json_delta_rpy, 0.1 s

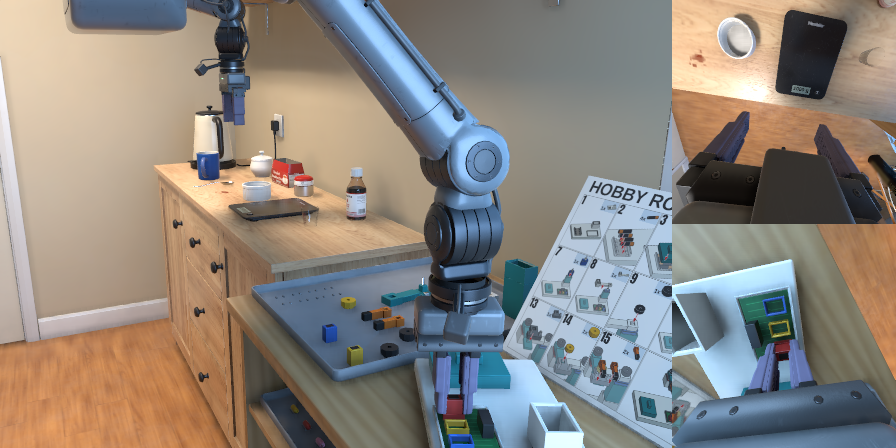R 265 -647 50, 0 0 -100, -90 44 0, 19. L 319 473 282, 0 0 -100, 0 -100 0, 94. Base. Camera -132 -1178 441, 40 88 -26, 91 -42 0

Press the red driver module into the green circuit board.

{"right": {"grip": 0.00}}
